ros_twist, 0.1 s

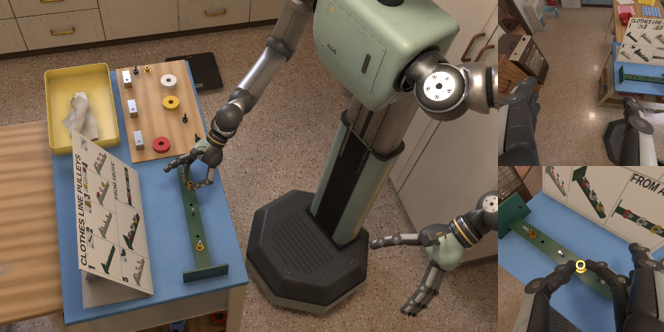R 518 -122 111, 64 14 -76, 29 -95 7, 10, tips 0 -15 145, 23 79 145, 0 12 146, -23 85 143. L 393 475 467, 72 -15 -68, -27 -96 -7, 126, tips 0 76 145, 23 -74 147, 0 -74 147, -23 -74 147. Base. Camera 912 602 1431, -36 -43 -83, -82 56 7

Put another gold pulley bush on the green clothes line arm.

right_twist: {linear: {x: 0.080, y: 0.152, z: -0.025}, angular: {x: 0.02, y: -0.02, z: 0.48}}
right_gripper: {position: 0.000}
right_thumb: {thumb_x: 0.000, thumb_y: 0.000, thumb_z: 0.000}
right_index: {index_x: 0.000, index_y: 0.000, index_z: 0.000}
right_middle: {middle_x: 0.000, middle_y: 0.000, middle_z: 0.000}
right_ring: {ring_x: 0.000, ring_y: 0.000, ring_z: 0.000}
left_twist: {linear: {x: 0.000, y: 0.000, z: 0.000}, angular: {x: 0.00, y: 0.00, z: 0.00}}
left_gripper: {position: 0.126}
left_thumb: {thumb_x: 0.000, thumb_y: 0.000, thumb_z: 0.000}
left_index: {index_x: 0.000, index_y: 0.000, index_z: 0.000}
left_middle: {middle_x: 0.000, middle_y: 0.000, middle_z: 0.000}
left_ring: {ring_x: 0.000, ring_y: 0.000, ring_z: 0.000}
cmd_vel: {linear: {x: 0.000, y: 0.000}, angular: {z: 0.00}}
